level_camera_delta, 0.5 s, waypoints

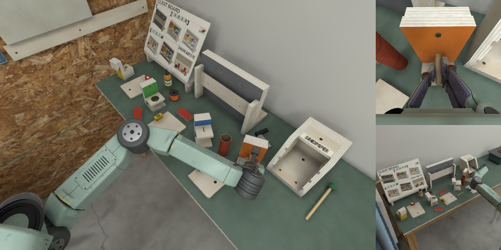R 223 733 384, 27 71 65, 92 0 -38, 11. Base. Camera 784, -2 79 62, 100 3 0

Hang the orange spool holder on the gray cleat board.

R485386518494508506489
